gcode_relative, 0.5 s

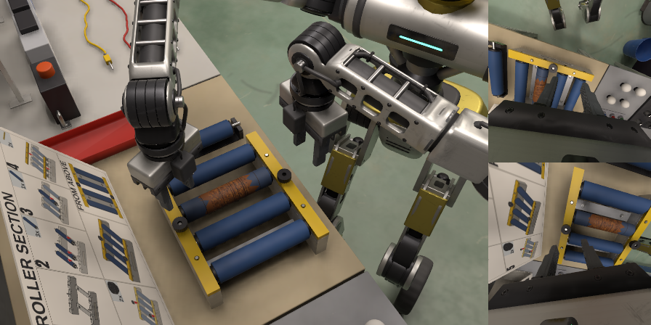R 512 -233 186, 0 0 -100, -100 4 0, 44. L 333 -85 206, 0 1 -100, 41 91 1, 44. Camera 803 134 842, -48 -37 -79, -55 83 -5

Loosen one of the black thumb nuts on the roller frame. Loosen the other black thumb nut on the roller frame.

T1 G91 G1 X6.0 Y-7.3 Z-28.6 A0.0 B0.2 C-14.5 S43.7
T2 G91 G1 X-4.0 Y-46.4 Z-44.4 A-0.3 B0.0 C-36.3 S44.2
